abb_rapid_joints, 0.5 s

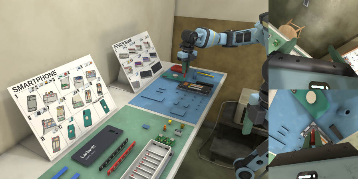R joints 61 63 -39 111 -108 101 88, 436 -379 917, 1 0 -100, -78 -62 0, 12. L joints 124 93 -90 138 -80 100 -119, 290 390 1041, 0 0 -100, -25 97 0, 110. Torso joints 454. Base. Camera 530 855 1418, 16 -87 -46, -98 -17 0
T_ROB_R: MoveAbsJ [61.0,62.5,-39.5,110.8,-108.4,100.7,88.4], vmax, fine, tool0;
T_ROB_R: g_MoveTo 12.0;
T_ROB_L: MoveAbsJ [124.0,93.1,-89.9,138.3,-80.4,99.5,-119.2], vmax, fine, tool0;
T_ROB_L: g_MoveTo 110.0;
Set_torso [454.1];
Set_base [0.0,0.0,0.0];

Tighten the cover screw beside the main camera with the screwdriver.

T_ROB_R: MoveAbsJ [60.1,61.7,-38.7,110.3,-109.0,101.2,100.2], vmax, fine, tool0;
T_ROB_R: g_MoveTo 9.8;
T_ROB_L: MoveAbsJ [124.0,93.0,-89.9,138.3,-80.4,99.5,-119.2], vmax, fine, tool0;
Set_base [0.0,-0.1,0.0];
